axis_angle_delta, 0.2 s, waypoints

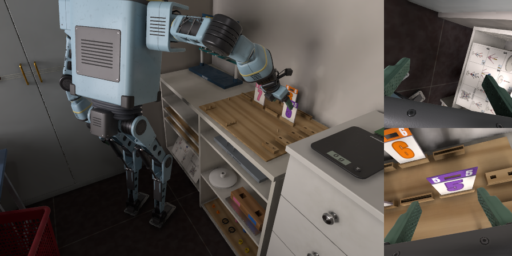R 197 -706 900, 53 -35 -77, -55 -83 0, 85. L 132 298 441, 55 -22 -80, 66 -48 58, 110. Base. Camera -882 -819 1435, 74 39 -55, 45 -89 -3

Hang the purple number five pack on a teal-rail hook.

right position: 0.0 -1.5 -1.4; rotation: -0.71 -0.59 -0.39 0.7
left position: 0.0 0.0 0.0
base: 0.0 0.0 0.0
